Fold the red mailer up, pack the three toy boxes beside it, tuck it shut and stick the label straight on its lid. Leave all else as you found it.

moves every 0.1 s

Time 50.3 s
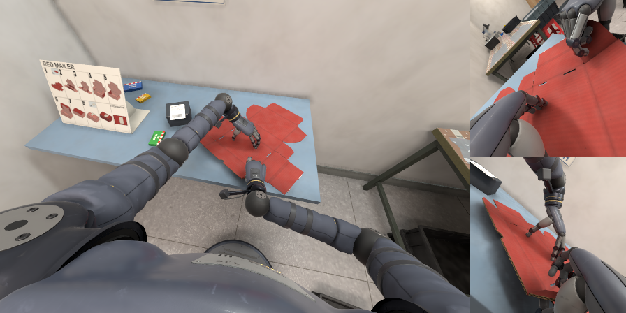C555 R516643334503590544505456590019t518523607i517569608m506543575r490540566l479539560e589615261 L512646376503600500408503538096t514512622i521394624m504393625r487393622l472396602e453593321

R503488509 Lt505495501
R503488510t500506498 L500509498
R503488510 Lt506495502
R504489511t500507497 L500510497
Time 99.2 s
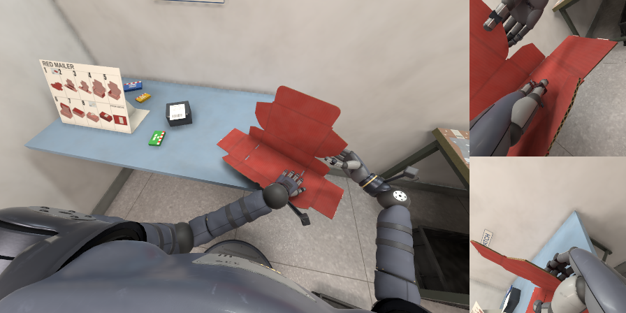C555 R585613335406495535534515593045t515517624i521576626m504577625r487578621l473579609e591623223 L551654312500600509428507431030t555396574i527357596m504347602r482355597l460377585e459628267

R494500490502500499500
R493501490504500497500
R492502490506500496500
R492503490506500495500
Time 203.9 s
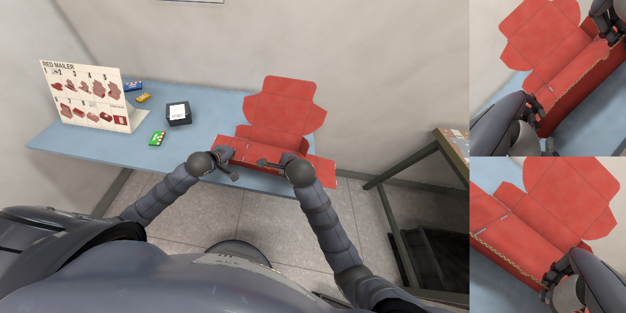C555 R546636330501600505527495596000t513535624i520547623m505548624r489546619l472549609e578626243 L494637339508599515454517413019t517476606i517429608m506456574r490460566l478461560e415622270

L504499509506506496500
Rt505533485i499484491m500498499r500495497 L505500510506506496500
L504500510507507496500
L504500511507507496500
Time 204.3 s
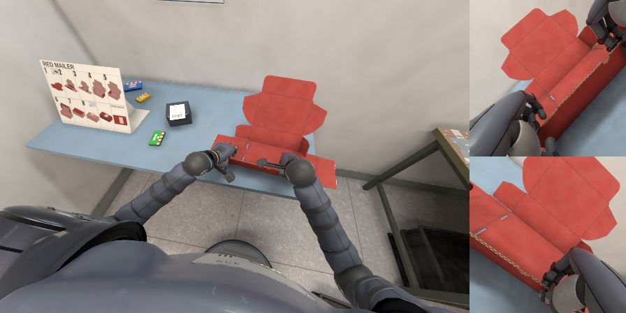C555 R546636330501600505527495596000t514535624i520547623m505548624r488546619l472549609e578626243 L496636343515596523447527420018t517476606i517430607m506456574r490460566l478461560e411620270

Rt506533485r502493496 L503500512505506496500
L503498514503505497500
L503498514502505499500
Rr500496497 L503497513501505500500
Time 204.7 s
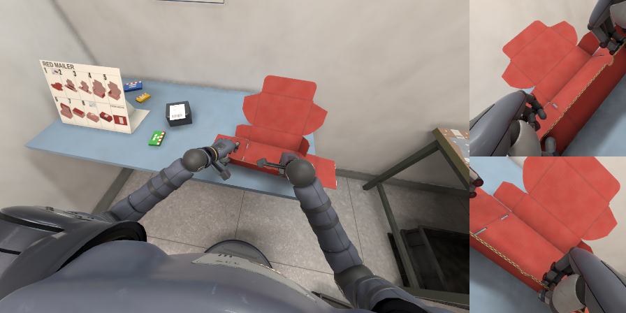C555 R546636330501600505527495596000t514535624i520547623m505549624r490546619l472549609e578626243 L497635349521594527442534426018t517477606i517430607m506456574r490460566l478461560e409618274

L502497512500506500500
L503497510499508500500
L505498508499509500500
L506498506499510500500i500500501
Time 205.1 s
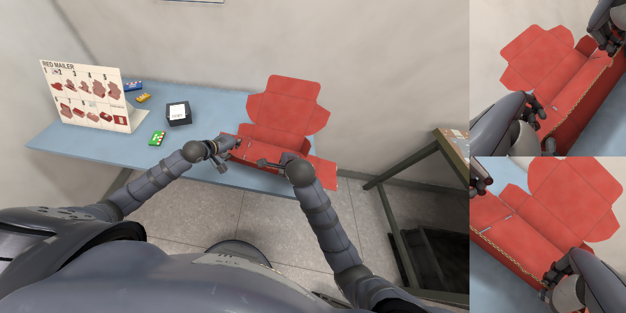C555 R546636330501600505527495596000t515536624i520549624m505549624r489546619l472549609e578626243 L499634352523594524434533433019t517477606i517430607m506456574r490460566l478461560e407614281

L507498505500511500500
L508498505500511501500
L509498505499510501500
Rt505531485m500496498 L509498504499510500500
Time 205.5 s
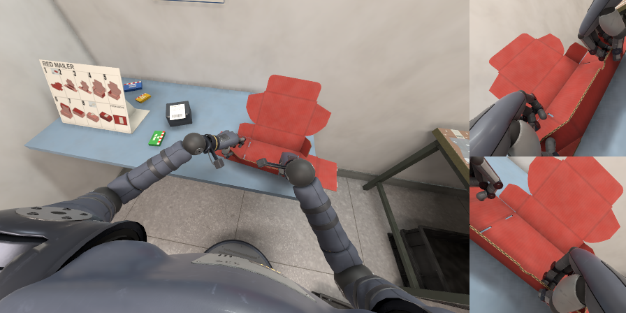C555 R546636330501600505527495596000t515536624i520549624m505549624r489546618l472549609e578626243 L502633354525595520424532444019t516477606i517430608m506456574r490460566l478461560e405609288

R500506499 L509498504499510500500
L509499504500510501500t501499500
L510499502500511501500
L510499501499511500500
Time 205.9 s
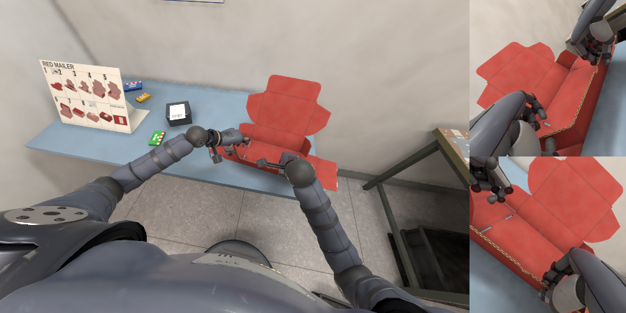C555 R546636330501600505527495596000t515536624i520549624m504549624r489546618l472549609e578626243 L506633355527595515416531456019t517477606i517430608m506456574r490460566l478461560e406605295

L509499501499510500500
L510500500499510501500
L511500499500510501500
L510500499500510501500
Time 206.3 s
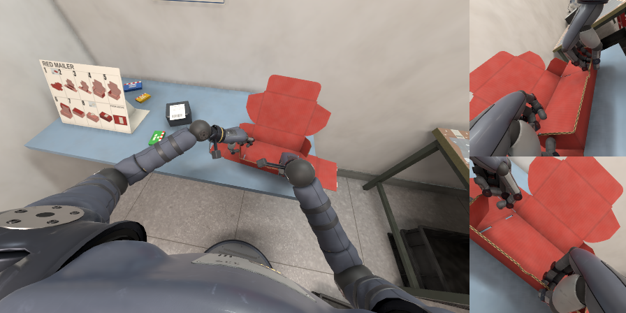C555 R546636330501600505527495596000t515536624i520549624m504549624r489546618l472549609e578626243 L510632355528595510410530469019t517477607i517430608m506456574r490460566l478461560e409603300

R501506500 L509500498499510501500
L509500498499511500500
L510500498500511500500
L509500497500510501500
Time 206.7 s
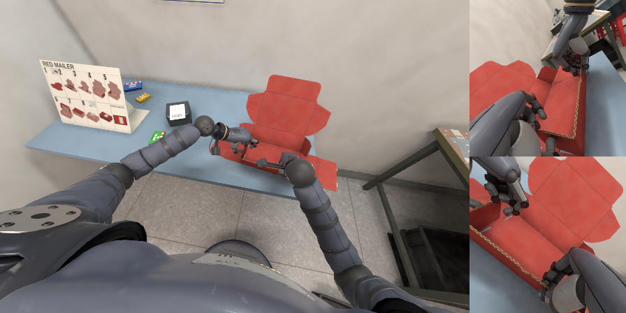C555 R546636330501600505527495596000t515536624i520549624m504549624r489546618l472549609e578626243 L513632354529596505406530484019t517477607i517430608m506456574r490460566l478461560e413602304

L509500496500510501500t501499499
L509501495500510501500
L509501494500509501500
L509501493499507501500
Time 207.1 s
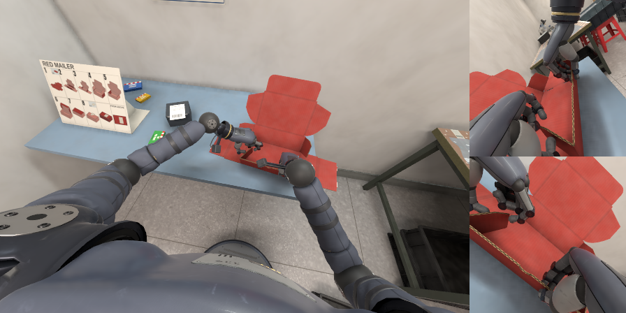C555 R546636330501600505527495596000t515536624i520549624m504549624r489546618l472549609e578626243 L517632351528596501404528498018t517477606i517430608m506456574r490460566l478461560e417601307

L509502493499505500500
Rt506531485r500497498 L509502492500503500500t500499500
L508503492500502500500
L506502494
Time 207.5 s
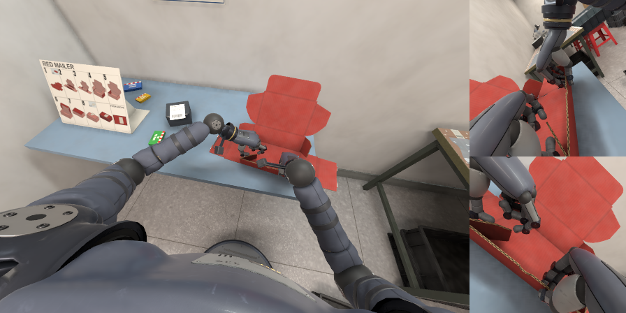C555 R546636330501600505527495596000t515536624i520549624m504549624r488546618l472549609e578626243 L520633347528596499404528503018t517476606i517430608m506456574r490460566l478461560e419602308

L503501497
L501501499
Lt501500500
hold
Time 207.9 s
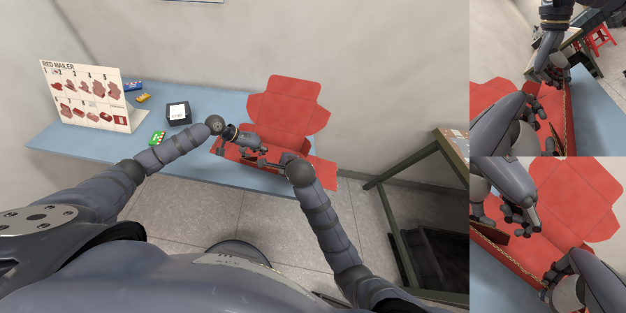C555 R546636330501600505527495596000t515536624i520549624m504549624r488546618l472549609e578626243 L521633346528596499404528503018t517476606i517430608m506456574r490460566l478461560e419602307

hold
hold
Lt500501501
hold
L500501502
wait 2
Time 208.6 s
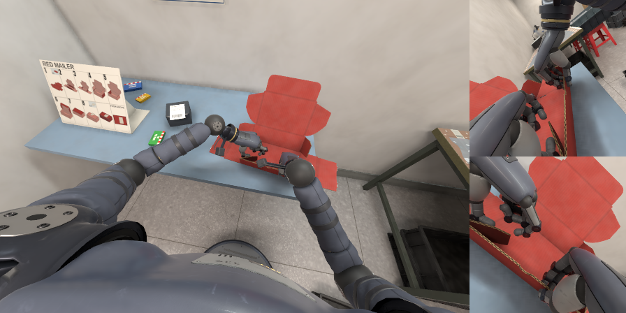C555 R546636330501600505527495596000t515536624i520549624m504549624r488546618l472549609e578626243 L521633347528596499404528503018t517477607i517430608m506456574r490460566l478461560e419602307

hold
L500499505t500501500
L498498510
L495497514
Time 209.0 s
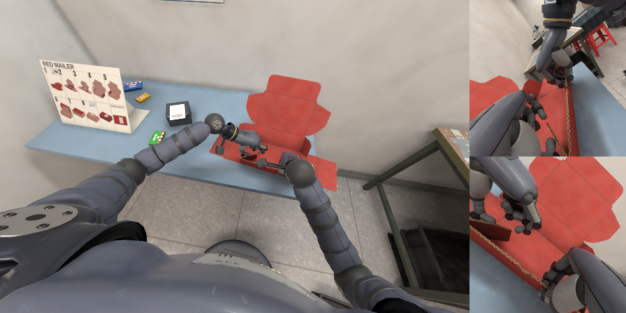C555 R546636330501600505527495596000t515536624i520549624m504549624r488546618l472549609e578626243 L520633349528596499404528503019t517477607i517430608m506456574r490460566l478461560e420602308

L492496515
L489495514
L485495513
L482494512t500499500
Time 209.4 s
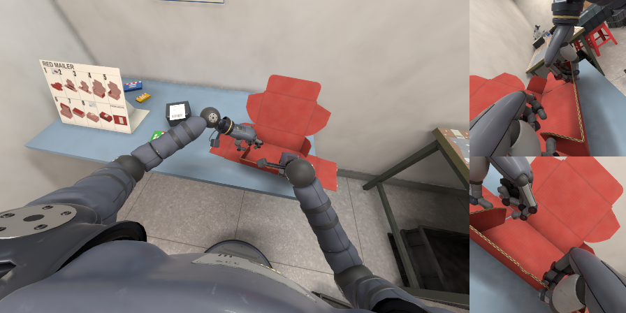C555 R546636330501600505527495596000t515536624i520549624m504549624r488546618l472549609e578626243 L516631354528596499404528503019t517478607i517430608m506456574r490460566l478461560e418600309

Ri499483491m500495497r501498499 L482494510
L483495510501497501500
L485496512502494501500
L486496514502494502500
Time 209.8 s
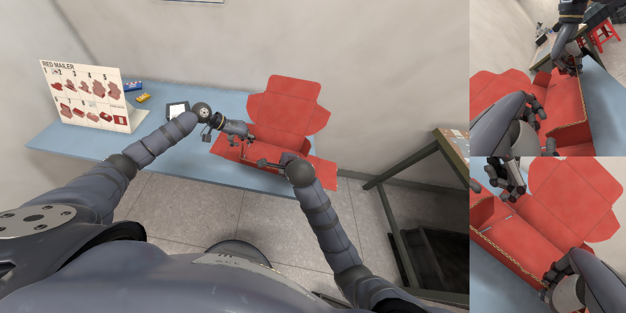C555 R546636330501600505527495596000t515536624i520549624m504549624r489546618l472549609e578626243 L508628359527596502404527499019t517477607i517430608m506456574r490460566l478461560e414598309

Rt506532485m501496498r500499499 L487496517502494502500
L489497520502493502500
L490498521502493501500
L491499521502493501500
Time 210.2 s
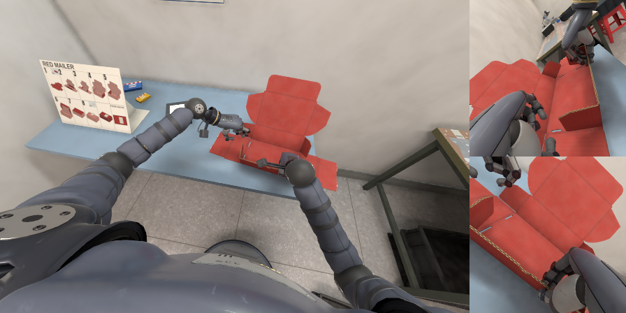C555 R546636330501600505527495596000t515536624i520549624m505549624r489547618l472549609e578626243 L503627367525597507404525491019t517477607i517430608m506456574r490460566l478461560e412596309

L492500521502494501500
L493500521502495502500
L494501521502497502500
L494502521501497502500
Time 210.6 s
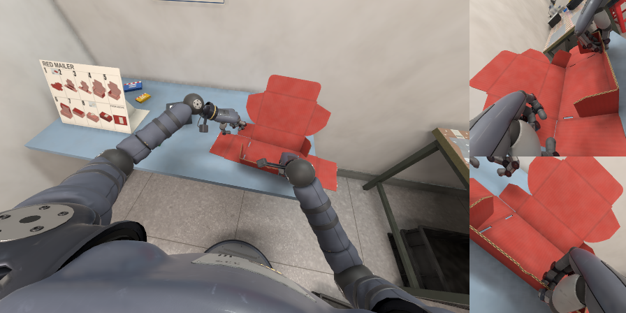C555 R546636330501600505527495596000t515536624i520549624m505549624r489547618l472549609e578626243 L499626375522597512404523485019t517477607i517430608m506456574r490460566l478461560e413594311

L493503522501497502500
L494504524501497502500e507494508
Rm500495497r500499500 L495507524501498502500
L496508524501497502500
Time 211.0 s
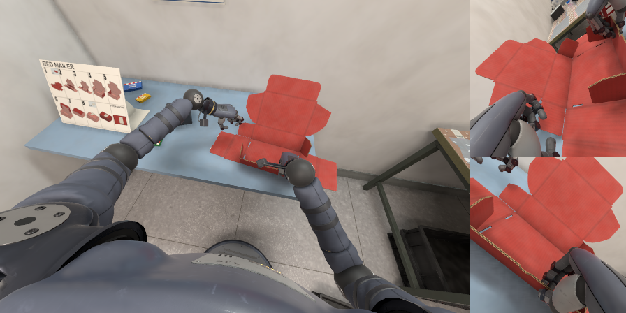C555 R546636330501600505527495596000t515536624i520549624m504549624r489547618l472549609e578626243 L497628385519597514404521481019t517477607i517430608m506456574r490460566l478461560e417592315

L496508523501497502500
L498508523502497501500
L499508522502497501500
L500509520501497502500
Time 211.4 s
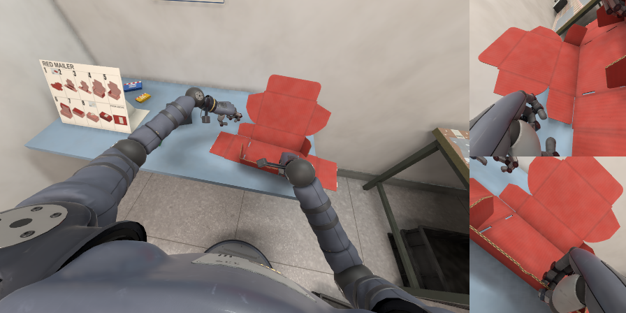C555 R546636330501600505527495596000t515536624i520549624m504549624r489547619l472549609e578626243 L495631395516597516405520477019t517477607i517430608m506456574r490460566l478461560e423591318

L500510519501497502500
L502511517501498502500
L503513515501498501500
L503517513
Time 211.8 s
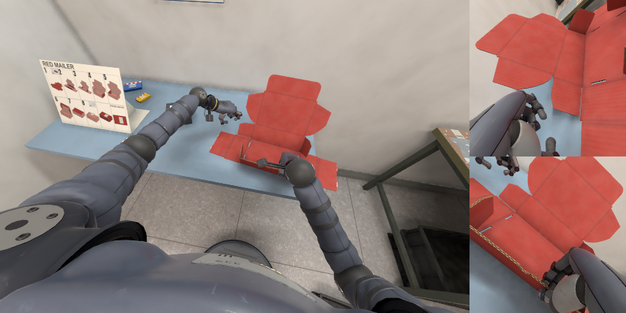C555 R546636330501600505527495596000t515536624i520549624m504549624r489547619l472549609e578626243 L496636402513598517405518474019t517477607i517430608m506456574r490460566l478461560e430590320

L504520510
L506517506
L508512501
L512507497
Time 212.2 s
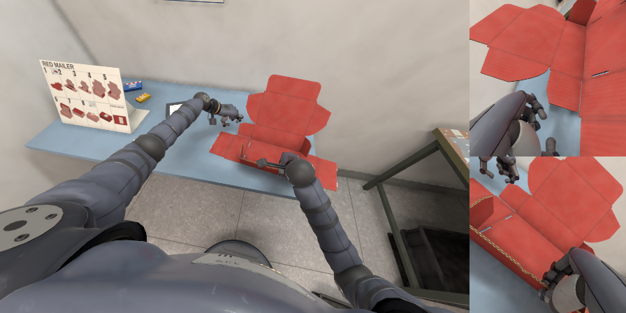C555 R546636330501600505527495596000t515536624i520549624m504549624r489547619l472549609e577626243 L498643404513597518405518474019t517477607i517430608m506456574r490460566l478461560e436591321

L517505494
L517503494
L513502495
L508501497
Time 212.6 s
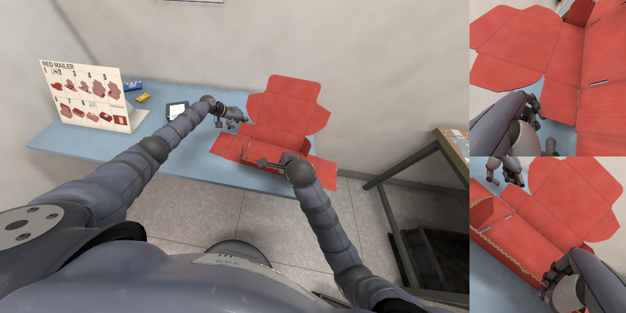C555 R546636330501600505527495596000t515536624i520549624m504549624r489547619l472549609e577626243 L504644402513598518405518474019t517477607i517430608m506456574r490460566l478461560e438592321

hold
hold
hold
L502501499
L504501497
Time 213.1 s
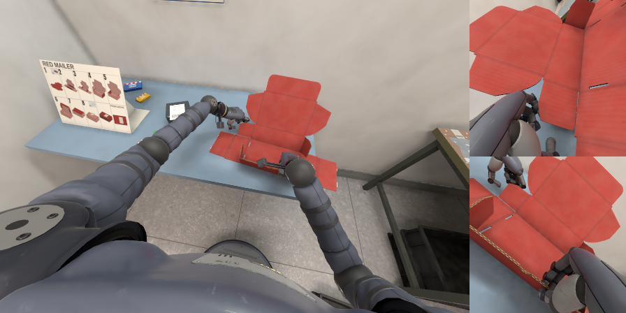C555 R546636330501600505527495596000t515536624i520549624m504549624r489547619l472549609e578626243 L505644401513597518405518474019t517477607i517430608m506456574r490460566l478461560e438593320

L503501495
L502500494499500500500
L500498493497501500500
L498496492496501499500
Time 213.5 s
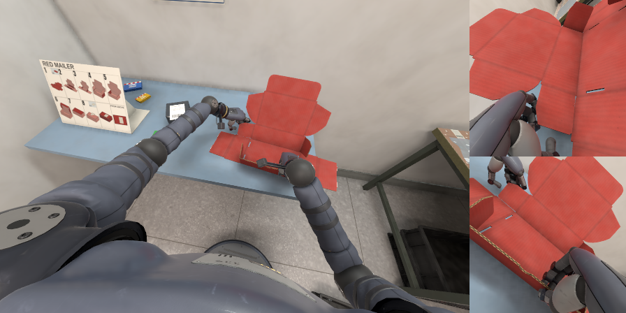C555 R546636330501600505527495596000t515536624i520549624m504549624r489547619l472549609e578626243 L506643399513598516405517474019t517477607i517430608m506457574r490460566l478461560e436593320

L497496491496501499500
L496496491497501499500e489498499
L497496492
L497495492499500500500
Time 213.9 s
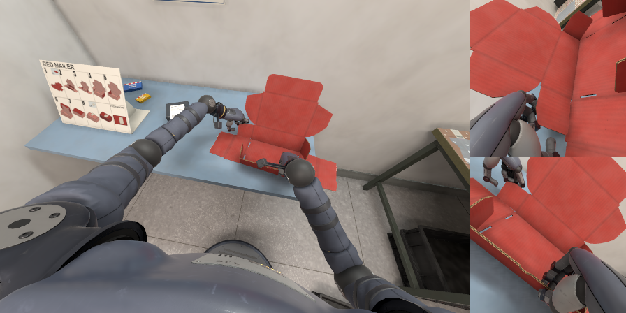C555 R546636330501600505527495596000t515536624i520549624m504549624r489547619l472549609e578626243 L504641394515598512405518474019t517477607i517430608m506456574r490460566l478461560e432593319

L498496491
L498496491
L498496490i500500499
Rt505532484m500496498 L499496490
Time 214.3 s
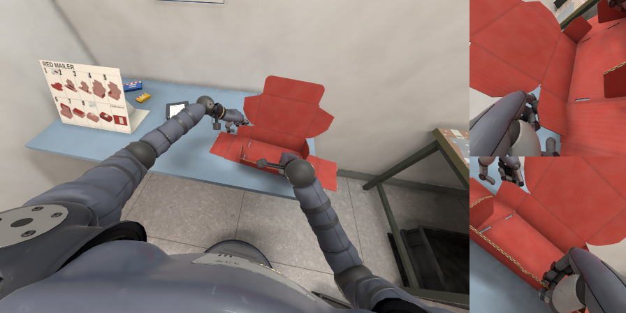C555 R546636330501600505527495596000t515536624i520549624m504549624r489547619l472549609e578626243 L503639390515598512405517474019t517477607i517430608m506456574r490460566l478461560e427594317

L500497490
L501497490
L503496491
L505495492
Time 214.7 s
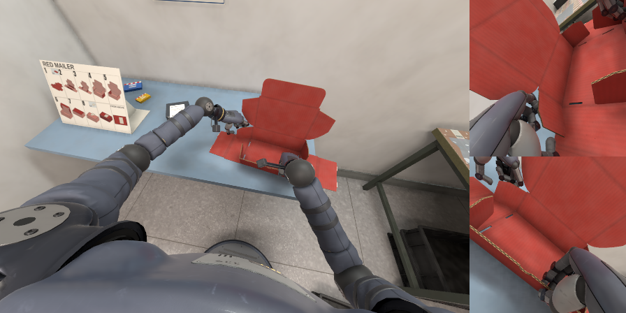C555 R546636330501600505527495596000t515536624i520549624m504549624r489547619l472549609e578626243 L504638386515598512405517474018t517477607i517430607m506456574r490460566l478461560e424595315

L507496493
L509496494i500499500
L511496495
L511497496
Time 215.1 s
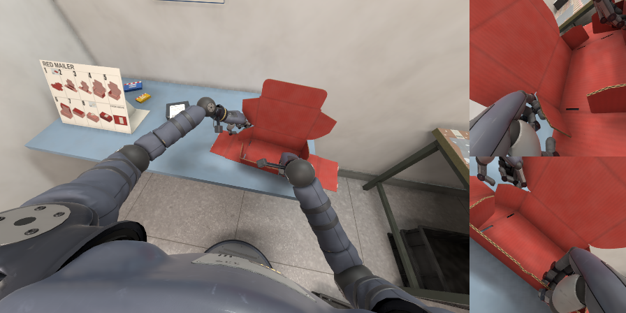C555 R546636330501600505527495596000t515537624i520549624m504549624r489547619l472549609e578626243 L506636383515598512405517474018t517477607i517430607m506456574r490460566l478461560e424595315

R500506499 L512497497i500498500
L512497497
L513498497
L513499497
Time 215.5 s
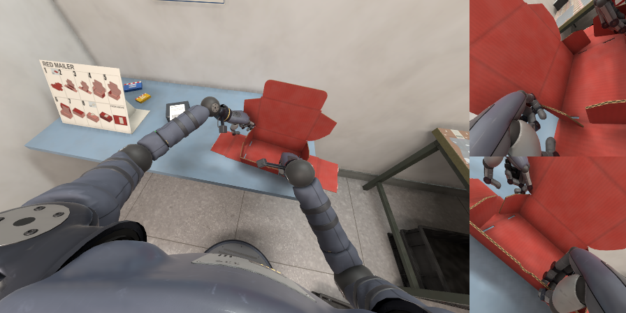C555 R546636330501600505527495596000t515537624i520549624m504549624r489547619l472549609e578626243 L511635382515598512405518474018t517477607i517430607m506456574r490460566l478461560e426595316

L513500498i499498501
L513501499
L513503500
R500507499 L513504500i500499501
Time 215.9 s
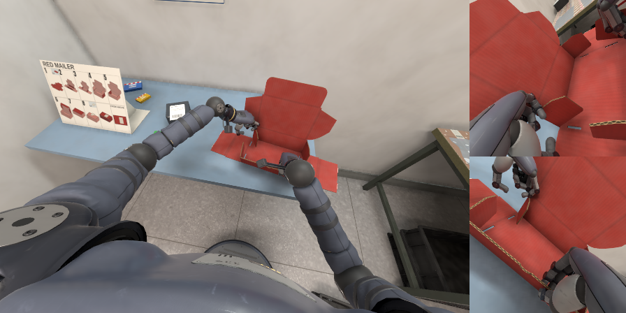C555 R546636330501600505527495596000t515537624i520550624m504549624r489547619l472549609e578626243 L516634382515598512405518474019t517477607i517429607m506456574r490460566l478461560e429595317

L512505501
L512506502i500500501l501500500
L512507502
L510507502i500501501
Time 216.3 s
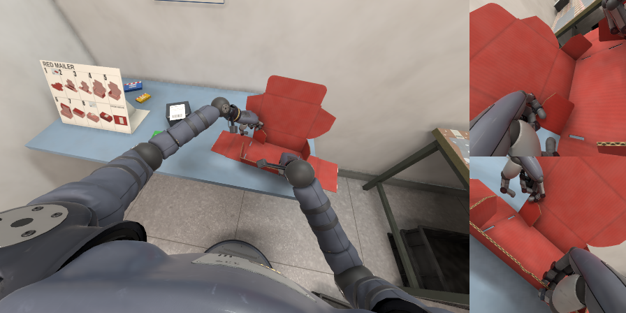C555 R546636330501600506527494596000t515537624i520550624m504549624r489547618l472549609e578626243 L520635382516598512405518474019t517477607i517428608m506456574r490460566l479461560e433596318

L508506503i500501500
L506502504
hold
hold
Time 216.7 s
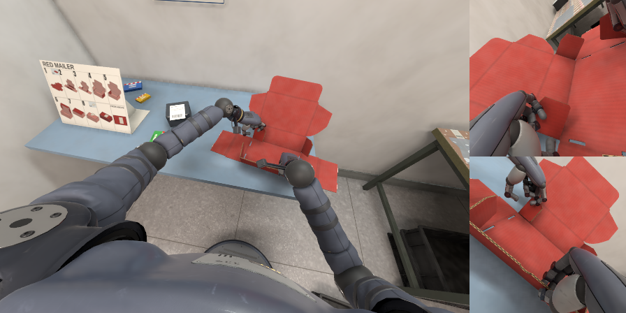C555 R546636330501600505527495596000t515537624i520550624m504549624r489547618l472549609e578626243 L523637383515598512405518474019t517477607i517429608m506456574r490460566l479461560e436595318

hold
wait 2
L497499499i500500499
R500506500 L493497497
L489495496
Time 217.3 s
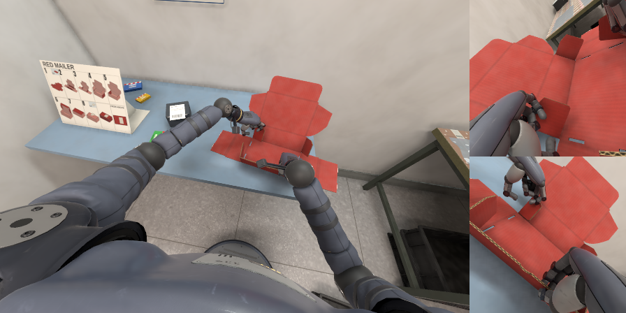C555 R546636330501600505527495596000t515537624i520550624m504549624r489547618l472549609e577626243 L521636382515598512405517474018t517477607i517430607m506456574r490460566l479461560e434596318

L486494497499500500500
L484492498497500499500
L482491500495500498500
L481489502493501497500
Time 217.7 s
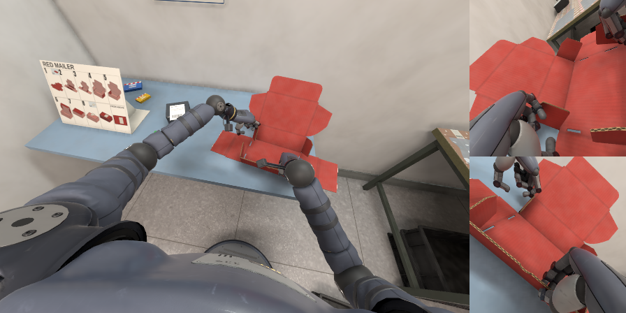C555 R546636330501600505527495596000t515537624i520550624m504549624r489547618l472549609e577626243 L515632381516598508405518473018t517477607i517430607m506456574r490460566l479461560e428595317

L480489503492501496500
L482490503491501496500
R500506499t504531485m501495498 L484494502491501496500
L489497501490501495500
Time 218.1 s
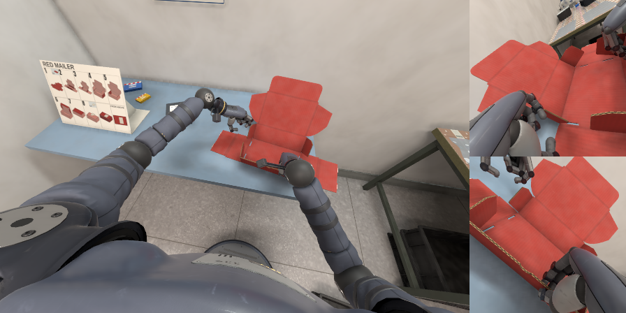C555 R546636330501600505527495596000t515537624i520550624m504549624r489547619l472549609e578626243 L507628381522597496406520473019t517477607i517430607m506456574r490460566l479461560e425593317

L492500499488501495500
L493500498487501494500
L493500498487501494500
L494501497487501495500
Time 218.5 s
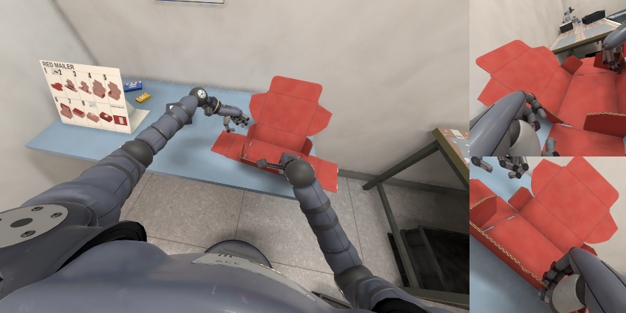C555 R546636330501600505527495596000t515537624i520550624m504549624r489547619l472549609e577626243 L504628379531593478408523470019t517477607i517430607m506456574r490460566l479461560e426593318

L495501497488501495500
Rm500494497r500500501 L496501496488500495500
L496502495489500495500
L497502496491501496500
